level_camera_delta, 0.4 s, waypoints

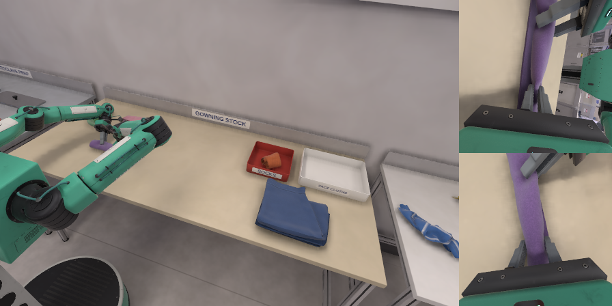R -539 877 1066, -29 91 29, 31 -20 93, 38. L -668 868 1124, 10 57 -82, -20 -79 -57, 9. Base. Camera 901, 4 62 78, 100 -7 0

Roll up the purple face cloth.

R500497499500500500487 L500500500500500500498 B500500500
